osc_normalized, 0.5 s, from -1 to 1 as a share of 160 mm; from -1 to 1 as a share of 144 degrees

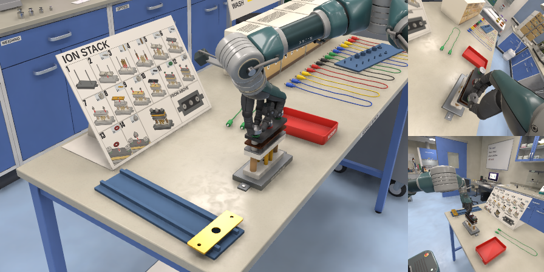R 455 -325 143, 0 1 -100, -19 -98 -1, 17, tips 17 29 124, 24 61 125, 5 60 124, -10 43 56, -22 42 51. Base. Camera 168 528 636, 38 -78 -50, -90 -44 0

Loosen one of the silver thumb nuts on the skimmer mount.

[0.006, 0.002, 0.007, -0.001, -0.003, 0.434, 0.97, -0.006, 0.001, 0.004, 0.000, 0.000, 0.000, 0.000, 0.000, 0.000, 0.000, 0.000, 0.000, 0.000, 0.000, 0.000, 0.000, 0.000, 0.000]
